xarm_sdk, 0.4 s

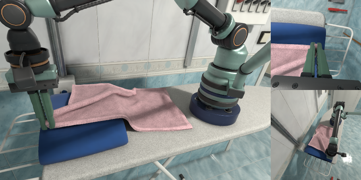R 369 429 988, -1 -1 -100, 71 71 -1, 4. Camera 69 610 1244, 36 -81 -47, -90 -43 5
arm.set_servo_cartesian([369.1, 428.9, 987.8, -179.4, 0.0, 135.0])
arm.set_gripper_position(41)

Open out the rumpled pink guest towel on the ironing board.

arm.set_servo_cartesian([377.4, 440.7, 976.4, -179.9, -0.2, 134.7])
arm.set_gripper_position(61)
